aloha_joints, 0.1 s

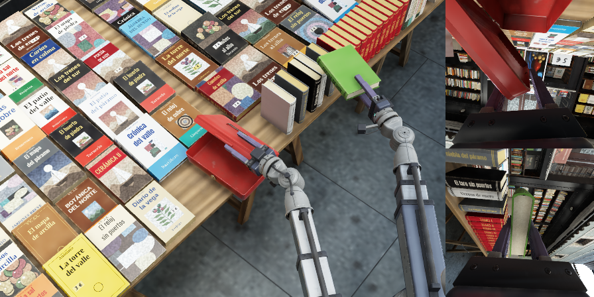R joints 50 44 36 90 -27 1, 574 -638 236, 91 -41 0, 0 -1 100, 31. L joints -40 96 112 -68 -36 84, 745 -252 185, 97 -11 -22, 7 98 -20, 45. Torso joints 468. Camera 69 518 1679, 38 -40 -83, -75 -66 -3
[-0.704, 0.096, 0.112, -1.184, -0.623, 1.459, 0.56, 0.881, 0.044, 0.036, 1.564, -0.463, 0.009, 0.39, 0.468]

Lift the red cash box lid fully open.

[-0.733, 0.102, 0.117, -1.273, -0.672, 1.459, 0.56, 0.881, 0.044, 0.036, 1.586, -0.463, -0.010, 0.00, 0.468]
